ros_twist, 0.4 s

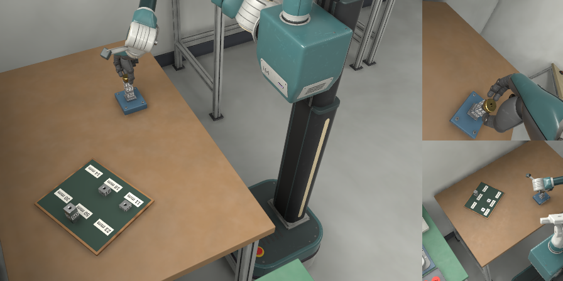R 444 -302 115, 1 1 -100, 13 -99 0, 33, tips 15 23 125, 24 71 125, 6 71 125, -10 40 66, -21 38 59. Base. Camera 720 776 975, -33 -60 -73, -89 46 1

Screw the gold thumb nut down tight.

twist: {linear: {x: -0.002, y: 0.000, z: 0.001}, angular: {x: -0.03, y: -0.02, z: 2.02}}
gripper: {position: 0.034}
thumb: {thumb_x: 0.000, thumb_y: 0.000, thumb_z: 0.000}
index: {index_x: 0.000, index_y: 0.000, index_z: 0.000}
middle: {middle_x: 0.000, middle_y: 0.000, middle_z: 0.000}
ring: {ring_x: 0.000, ring_y: 0.000, ring_z: 0.000}
little: {little_x: 0.000, little_y: 0.000, little_z: 0.000}
cmd_vel: {linear: {x: 0.000, y: 0.000}, angular: {z: 0.000}}
